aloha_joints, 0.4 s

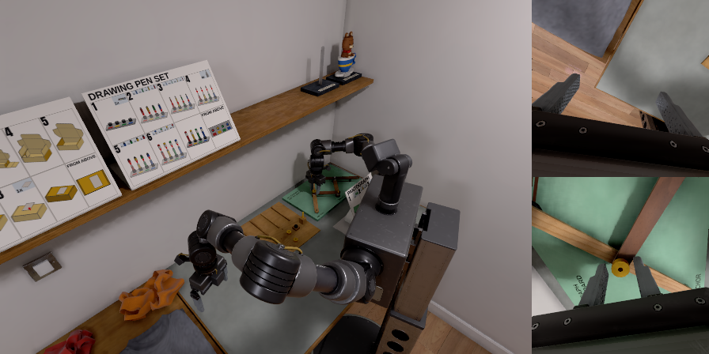R joints 78 63 -87 90 -82 -6 47, 479 -503 64, 0 -1 -100, -94 35 -1, 37. L joints -21 139 21 108 -65 39 135, 447 448 360, 0 0 -100, 0 -100 0, 110. Torso joints 720. Base. Camera 7 826 1201, 42 -69 -59, -87 -49 -4
[-0.372, 2.419, 0.361, 1.880, -1.134, 0.680, 2.357, 1.00, 1.361, 1.106, -1.524, 1.577, -1.431, -0.105, 0.819, 0.34, 0.720, 0.000, 0.000, 0.000]

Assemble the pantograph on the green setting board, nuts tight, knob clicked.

[-0.371, 2.419, 0.361, 1.880, -1.134, 0.680, 2.357, 1.00, 1.360, 1.106, -1.525, 1.576, -1.431, -0.105, 0.818, 0.28, 0.720, 0.000, 0.000, 0.000]
